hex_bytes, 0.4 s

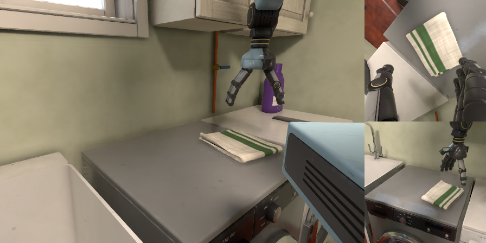R 265 148 806, 0 100 0, -100 0 6, 152, tips 0 -92 176, 30 90 178, 0 90 178, -30 90 178. Camera 326, 0 28 96, 100 0 0

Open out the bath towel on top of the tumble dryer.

7FF80186A800800800000800800800800800800800800800800800800
